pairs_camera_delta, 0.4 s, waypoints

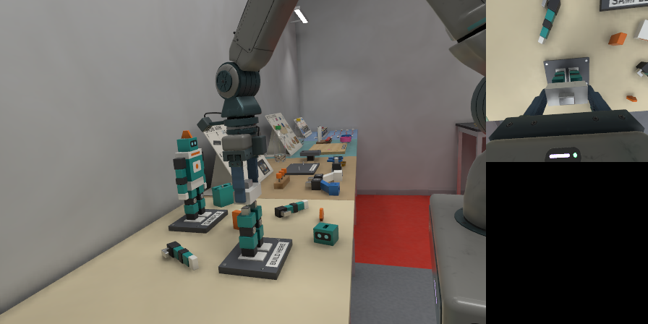R 9 60 642, 9 98 17, 35 -19 92, 73. Base. Camera 321, -9 -98 -17

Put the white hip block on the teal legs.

position x=+1 y=+9 z=+2 grip=-10 | base forward=+0 left=+0 turn_left=+0.0
